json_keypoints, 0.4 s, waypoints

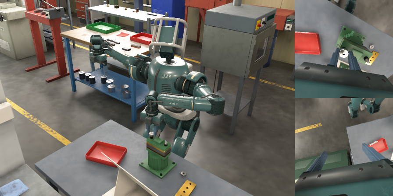R 308 -330 1165, 0 0 -100, 0 100 0, 110. L 407 187 1002, 0 0 -100, -21 98 0, 28. Base. Camera 1287 913 1867, -66 -57 -50, -65 76 0
{"right": {"points": [308.1, -330.0, 1284.6, 308.1, -395.0, 1164.6, 308.1, -265.0, 1164.6]}, "left": {"points": [407.1, 186.4, 1122.1, 401.9, 210.2, 1002.1, 411.9, 163.0, 1002.0]}, "base": [0.0, 0.0, 0.000]}

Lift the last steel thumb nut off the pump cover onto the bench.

{"right": {"points": [308.2, -330.5, 1284.7, 308.3, -395.4, 1164.7, 308.3, -265.4, 1164.7]}, "left": {"points": [408.0, 185.4, 1125.1, 399.2, 189.3, 1005.1, 417.8, 181.8, 1005.2]}, "base": [0.1, 0.0, 0.000]}
